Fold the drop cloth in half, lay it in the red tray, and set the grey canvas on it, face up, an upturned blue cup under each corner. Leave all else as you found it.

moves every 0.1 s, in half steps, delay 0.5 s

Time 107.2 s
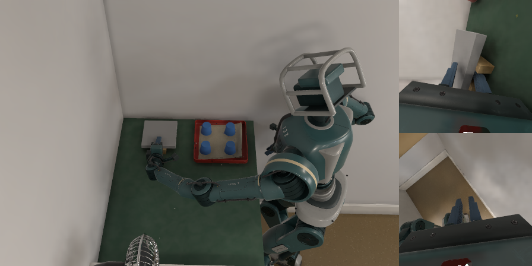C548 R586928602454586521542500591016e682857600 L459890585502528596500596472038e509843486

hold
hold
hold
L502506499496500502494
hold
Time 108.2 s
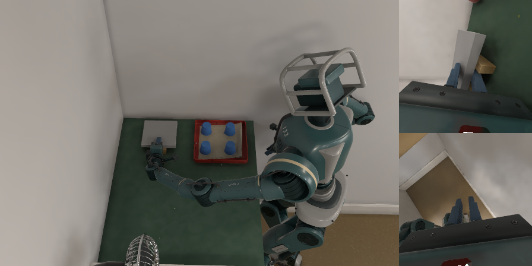C548 R586928602454586521542500591016e682857600 L459889585502526597499597474025e509844486

L500498500503500501500
L500494500506500500504
L500488500506500500500
L500484500508500499504
L499484498509500501504
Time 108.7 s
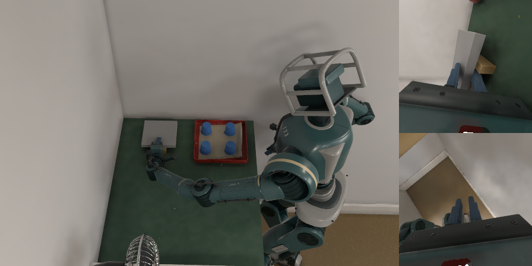C548 R586928602454586521542500591016e682857600 L459889585502526597499597474025e510844486

L499482498509500501504
L499480498508500499504
L501476497508500499500
L505474496509500501504
L507472495511500500500
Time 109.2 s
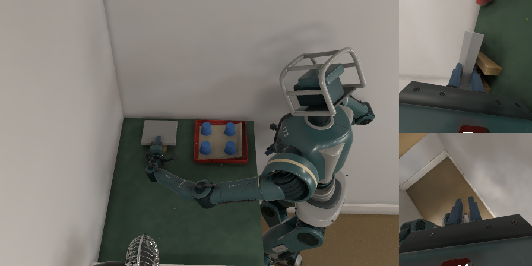C548 R586928602454586521542500591016e682857600 L459885585502517598500598483019e510845485

L507472495511500500500
L504474494509500501500
L504480494506500500500
L503486497
hold
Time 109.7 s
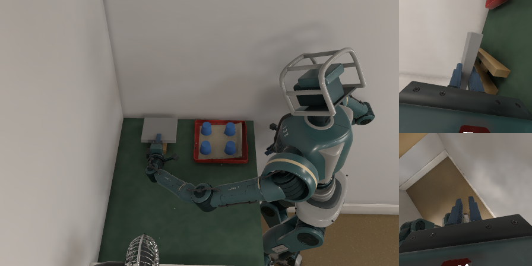C548 R586928602454586521542500591016e682857600 L460880584502510599500600490017e510846482

hold
hold
Le496490502
Le490480502
Le488474503
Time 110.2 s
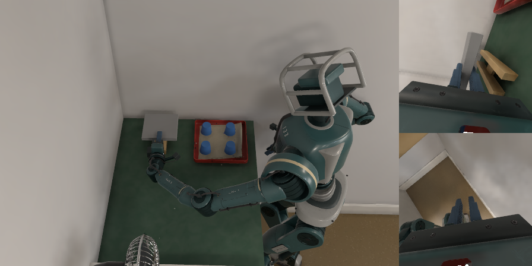C548 R586928602454586521542500591016e682857600 L461874583502504600500600496017e510846477

Le486474503
Le487472505
Le488472507
Le489474509
Le489474511
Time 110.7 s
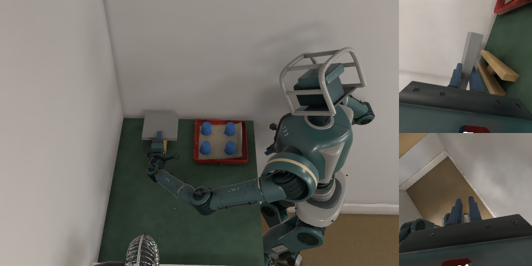C548 R586928602454586521542500591016e682857600 L461875583502504600500600496017e509844477

Le490474513
Le492472516
Le492472518
Le494476517
hold
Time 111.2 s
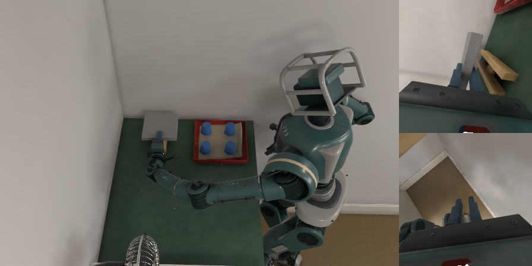C548 R586928602454586521542500591016e682857600 L461875583502504600500600496017e506837479

hold
hold
L504498500
L511498500
L517498500503500501500
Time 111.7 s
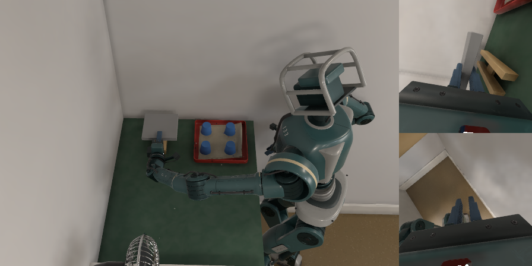C548 R586928602454586521542500591016e682857600 L461875583502504600500600496017e504830483

L523498499
L532496498
L539494499502502499500
L543496500e496492474
L547498498
L549498499502500499500
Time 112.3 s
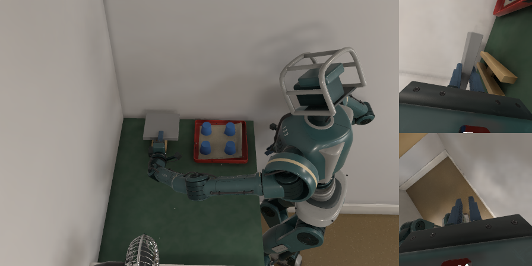C548 R586928602454586521542500591016e682857600 L463874583502504600499600496017e503829481

L549496499
L551500499
L551498499
L549498498503500501500e507510480
L549498499
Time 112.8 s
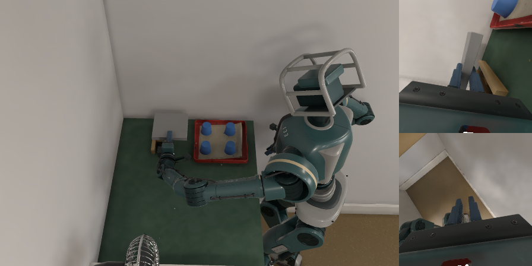C548 R586928602454586521542500591016e682858600 L473874583502503600500600497017e502828474

L549500499
L551500499502502499500
L551500499
L551500499
L549502499
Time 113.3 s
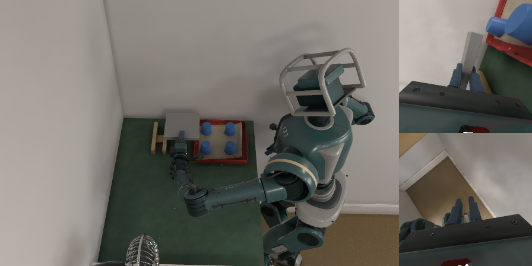C548 R586928602454586521542500591016e682857600 L487873583502502600500600498017e503830466

L549502499e513528484
L549502499502500499500
L551502499
L551504499e520534485
L549506498
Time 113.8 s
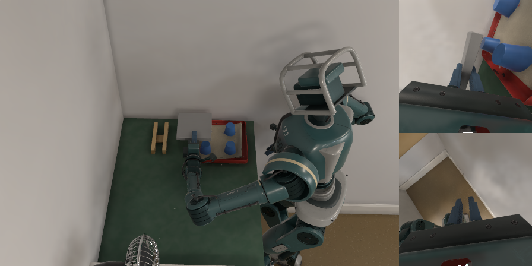C548 R586928602454586521542500591016e682857599 L500873582503501600500600499017e506836461

L547508498
L547510498
L543516500
L535522501e520526501
L520524501
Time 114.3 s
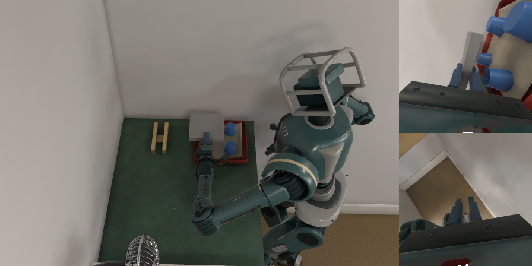C548 R586928602454586521542500591016e682857600 L513874582502501600500600499017e511845457

L507522501
L502516499
L500512500
hold
hold
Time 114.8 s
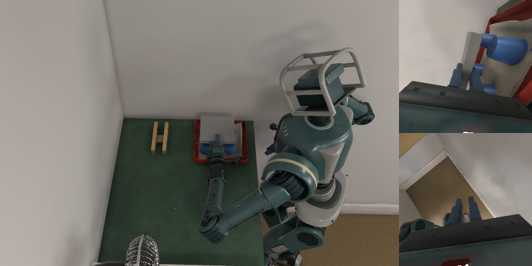C548 R586928602454586521542500591016e682857600 L525878582503501600500600499017e517854455

hold
L501500502
L499502503
L499504503503500501500
L499506503
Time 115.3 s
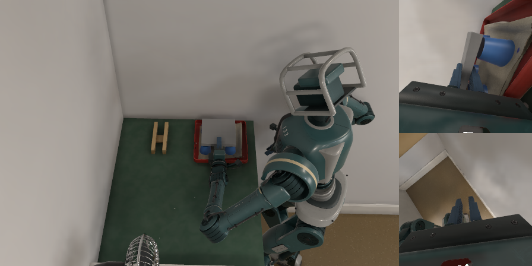C548 R586928602454586521542500591016e682857600 L526882582503501600500600499017e518855456

L499508503
L499506503
L501506502
hold
L500506500
hold
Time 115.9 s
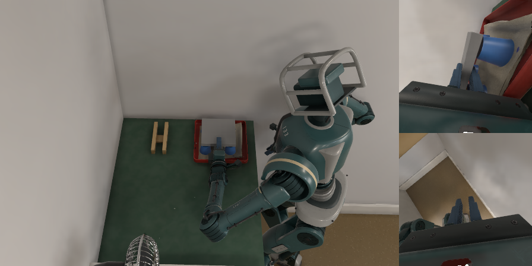C548 R586928602454586521542500591016e682857600 L525883582503500600500600500017e517855457

hold
L500506500497500499515
L500506500497500499510
hold
hold
hold
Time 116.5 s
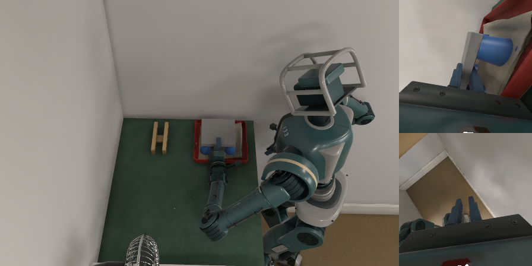C548 R586928602454586521542500591016e682857600 L525884583502499600499600501017e517855458

L500498500
L500498496
L500500489
L499502481
L500500474
L500498468e497484476
L502498467
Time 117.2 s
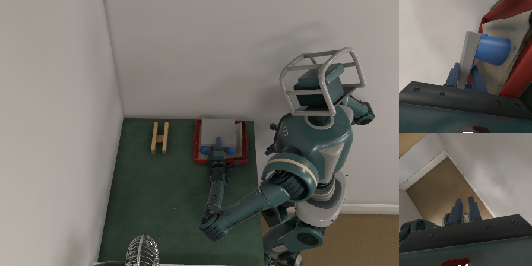C548 R586928602454586521542500591016e682857600 L525884583502500600500600500027e517855458

L501496470
L501498470
L500498472
L497498477
L499496487
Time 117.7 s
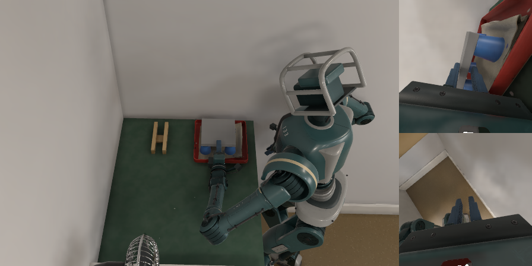C548 R586928602454586521542500591016e682857600 L525884577502500600500600500027e517853453

L500498494
hold
L500500500
hold
hold
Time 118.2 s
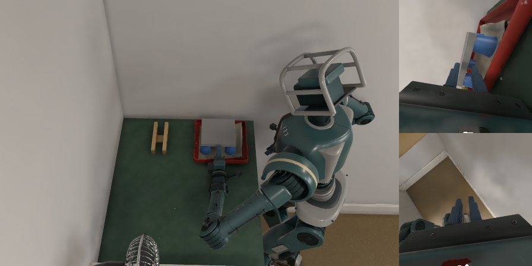C548 R586928602454586521542500591016e682857600 L525884570502500600500600500027e517850447

L501494493500500500505
L505488485498500501515
L509480475
L515476468498500501521
L518476465496500500500e509480459
L521476466496500500530
L527478470
